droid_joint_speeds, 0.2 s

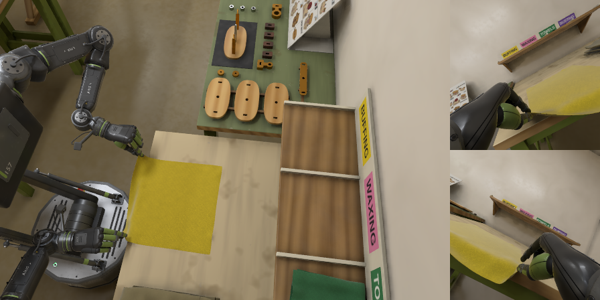R joints 48 53 -115 128 -61 -84 121, 386 -141 25, 74 22 -63, 65 0 76, 0, tips 14 37 125, 16 58 126, 6 44 67, -10 41 59, -21 41 53. L joints 57 59 -109 141 -33 -78 111, 385 146 51, 54 -20 -82, -84 0 -55, 0, tips 15 -39 125, 18 -51 125, 7 -45 63, -10 -43 56, -22 -42 51. Torso joints 382. Base. Camera 760 -387 1145, -6 47 -88, 99 12 -1

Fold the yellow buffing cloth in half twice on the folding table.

[-0.05, 0.02, -0.02, -0.08, -0.31, -0.08, 0.06, 0.52, 0.001, -0.093, -0.005, -0.004, 0.103, -0.008, 0.000, -0.004, 0.008, 0.000, -0.003, 0.010, 0.000, -0.002, 0.006, -0.06, -0.04, 0.00, -0.11, -0.06, 0.03, 0.05, 1.00, 0.000, 0.000, 0.000, 0.000, 0.000, 0.000, 0.000, 0.000, 0.000, 0.000, 0.000, 0.000, 0.000, 0.000, 0.000, 0.000, 0.000, 0.000, 0.00]
